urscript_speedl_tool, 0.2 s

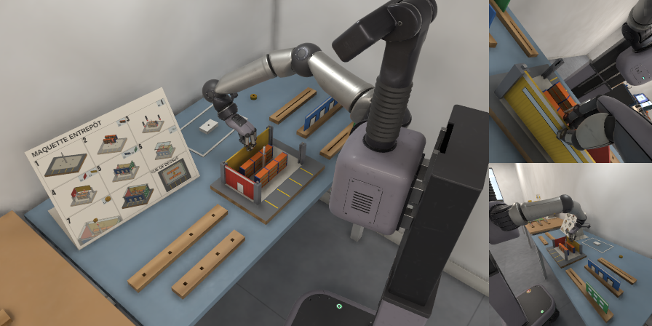R 2 980 1100, 8 99 -6, 80 -10 -59, 0, tips 13 33 105, 20 46 106, 5 45 106, -9 35 50. Base. Camera 1809, -1 69 72, 100 1 0

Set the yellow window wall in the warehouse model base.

speedl(in_tool([0.000, 0.001, 0.002, 0.00, 0.00, 0.00]), a=5)
rq_move(255)
set_thumb([0.000, 0.000, 0.000])
set_index([0.000, 0.000, 0.000])
set_middle([0.000, 0.000, 0.000])
set_ring([0.000, 0.000, 0.000])
set_base([0.000, 0.000, 0.00])
